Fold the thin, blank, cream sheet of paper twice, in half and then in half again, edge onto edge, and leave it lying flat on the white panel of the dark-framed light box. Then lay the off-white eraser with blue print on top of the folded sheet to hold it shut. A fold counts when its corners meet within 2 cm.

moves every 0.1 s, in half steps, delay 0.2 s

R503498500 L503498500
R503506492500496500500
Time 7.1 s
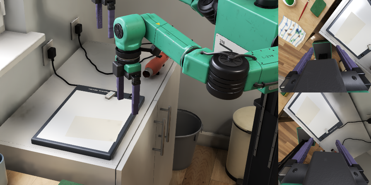C530 R476653610500600500453500588080e529623654 L497677533500600500453500588080e556626488

R501518483500490500500
R499540469500482500500
R497558452500472500500
R496572441500466500500
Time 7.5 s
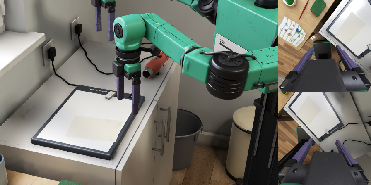C530 R476658607501600500447500585080e528625653 L497677533500600500453500588080e556626488

R492576435499464502500e474548472
R492576435499462502500e475540470
R494576437500462503500
R494576437500462503500
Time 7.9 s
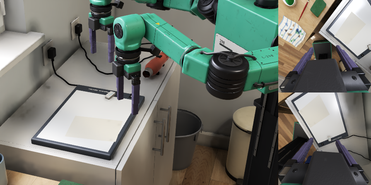C530 R474674594501600500427501568080e522635647 L496677533500600500453500588080e556626488

R494578437499464502500
R491578437499464502500
R491578437499462502500
R492576438499462502500
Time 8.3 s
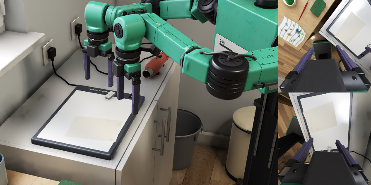C530 R472691581501600500411501545080e518645638 L496677533500600500453500588080e555626488

R494574439499464502500
R494560449500470503500
R496542464500480503500
R498524480499488502500
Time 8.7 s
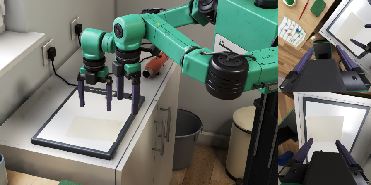C530 R470706568501600500402501521080e515653627 L496677533500600500453500588080e556626488

hold
R503500500
hold
hold
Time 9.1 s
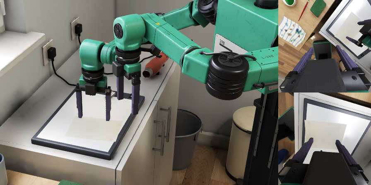C530 R469710566500600500401500515080e515655625 L496677533500600500453500588080e555626488

hold
hold
R503494500
hold
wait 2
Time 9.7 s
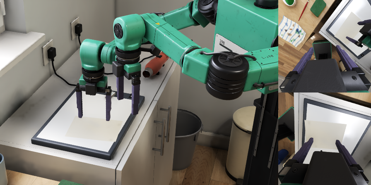C530 R470710566500600500401500516080e515654625 L496677533500600500453500588080e555626488

R503516500
R503532500
R503538500
R503538500
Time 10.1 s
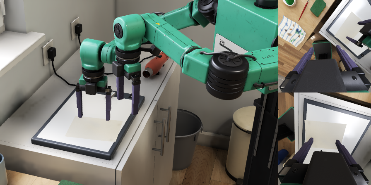C530 R470711566500600500401500516080e515655625 L496677533500600500453500588080e555626488

R503532500
R503524500
R503512500
hold
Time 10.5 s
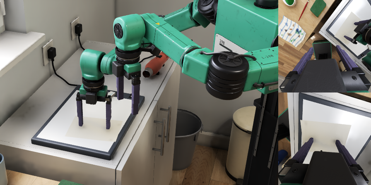C530 R470719566500600500401500516080e516657624 L496677533500600500453500588080e555626488

R503506500
hold
R503504500500500500490
R503504500500500500490
R502502497500500500490
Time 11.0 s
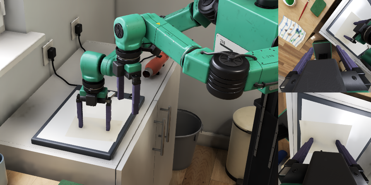C530 R470720566500600500401500516080e516657624 L497677533500600500453500588080e555626488

R502500497502500501495
R502500497500500500490
R502498497
R502498497500500500494
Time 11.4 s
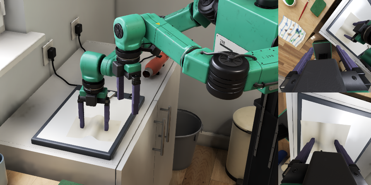C530 R469720565500600500401500515062e516658624 L496677533500600500453500588080e555626488

R502498497
R502496497500500500495
R502496497
R501496496500500500495
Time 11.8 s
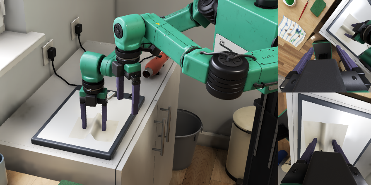C530 R469720565500600500401500515049e516658623 L496677533500600500453500588080e555626488

hold
R502494497500500503493
hold
R503492500500500500492
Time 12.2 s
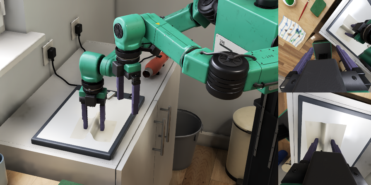C530 R469719564500600500401500516037e516658623 L496677533500600500453500588080e555626488

R503490500
R501486498500500500490
R503484500500502500490
R503480500500500500490
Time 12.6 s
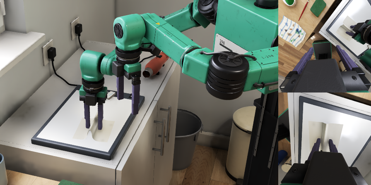C530 R469718564500600500401500515019e515657623 L496677533500600500453500588080e555626488

R503476500500500500490
R503476500500500500495
R502476501
R502476501
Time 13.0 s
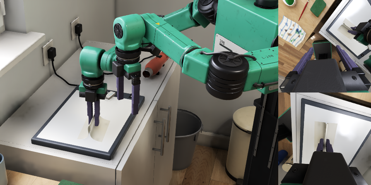C530 R469714564500600500401500516002e515656623 L496677533500600500453500588080e555626488

R503476500
R504476498
R503472500
R503470500
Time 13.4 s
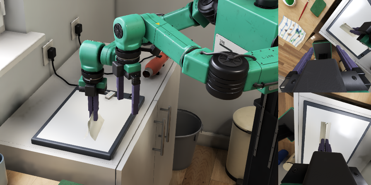C530 R469709564500600500401500516002e514655624 L496677533500600500453500588080e555626488

R503478500
hold
hold
R503498500
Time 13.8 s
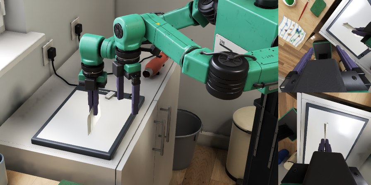C530 R469704564500600500401500516002e514654624 L496677533500600500453500588080e555626488

R503498500500500503500
R500498500502500517500
R494500501505500532500
R490500503509500547500
R490500503510500556500
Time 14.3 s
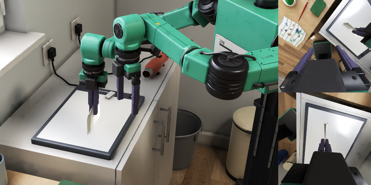C530 R469704564492600501402492516002e515654626 L496677533500600500453500588080e555626488

R490498503512500560500
R490498500510500559500
R496506499506500548500
R504516498504500534500
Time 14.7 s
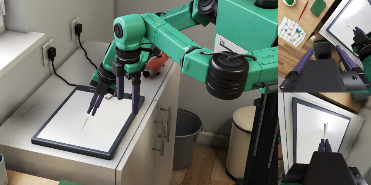C530 R466705565454588508413453514002e519657630 L497677533500600500453500588080e555626488

R515526497504500518500
R522534497502500507505
R524530496
R524520496500500497530
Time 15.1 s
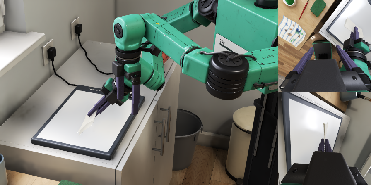C530 R467708565437577510424436512002e521660630 L496677533500600500453500588080e555626488

R518504496499500492500
R514494498497500485527
R514486498495500474500e488480503
R520486498494500465520
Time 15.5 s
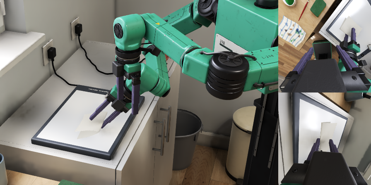C530 R471713564439578510423438512032e522661630 L496677533500600500453500588080e555626488

R524486496492504458500
R524488496489514456500
R517486498483540456500
R507488501481564460500
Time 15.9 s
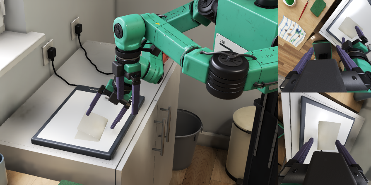C530 R475710564463593507409462517078e519657630 L496677533500600500453500588080e555626488

R503490500481578462500
R501492498482584468500
R498498499488588480500
R497504500493592492500
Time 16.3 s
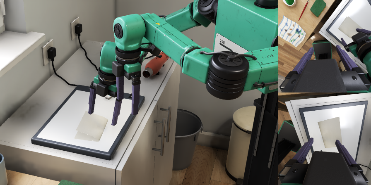C530 R476708563493600503422493562078e518659625 L496677533500600500453500588080e555626488

R497508500498594499500
R497508500500592500500
R496508502502580501500
R497506500502564501500e502508491
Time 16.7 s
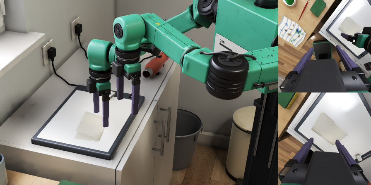C530 R475709563500600500477500597078e519663622 L496677533500600500453500588080e555626488

R498502499500536500500
R500498500499514502500
hold
hold
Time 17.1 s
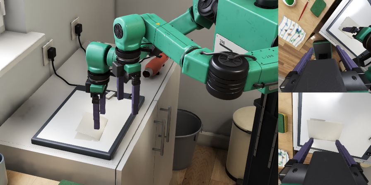C530 R474711564500600500516500599078e520664621 L496677533500600500453500588080e555626488

R496512499
R490526500
R486532499500502500500
R488530499
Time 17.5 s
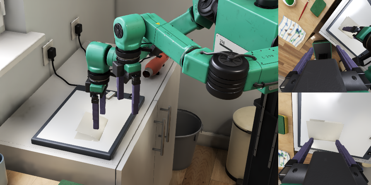C530 R473713564500600500516500599078e520664620 L497677533500600500453500588080e555626488

R493526499
R500522500
R503512500
hold
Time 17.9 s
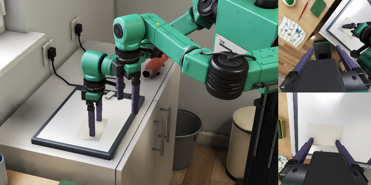C530 R471719564500600500517500598078e520665619 L496677533500600500453500588080e555626488

hold
hold
R504502498500500500493
R506502499500500500490
R506500499500500500490
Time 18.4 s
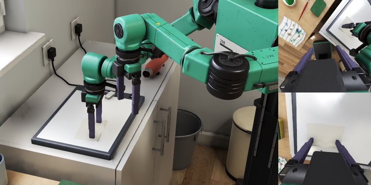C530 R471720564500600500517500598078e520665619 L497677533500600500453500588080e555626488

R506498499500500500490
R506498499500500500490
R507498501500500500490
R507496501
